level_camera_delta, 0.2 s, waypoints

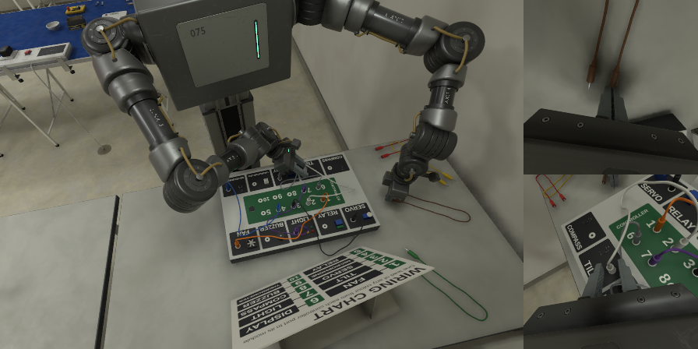R 98 767 546, 69 72 -9, -13 0 -99, 27. L 376 817 456, 0 100 1, -36 1 -93, 2. Base. Camera 831, -5 82 57, 100 6 0

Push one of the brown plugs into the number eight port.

R495496500500500500500 L500494500500501500498 B500500500
